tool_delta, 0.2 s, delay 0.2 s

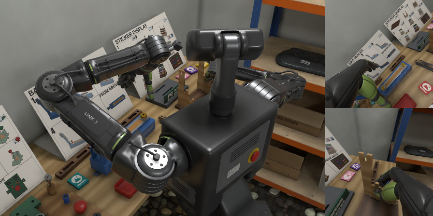R 210 852 1360, -36 86 37, 65 -5 76, 1, tips 16 39 125, 24 54 126, 5 54 125, -10 42 56, -22 42 51. L -74 641 954, 0 100 0, 67 0 -74, 96, tips 15 12 123, 21 -106 124, 4 -106 125, -13 -107 122, -28 -104 102. Base. Camera 946, 0 60 80, 100 0 0

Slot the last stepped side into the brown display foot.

R497498504500500500499t502519493i497490496m500491495r500500501l501499501 L500500500500500500500 B500500500
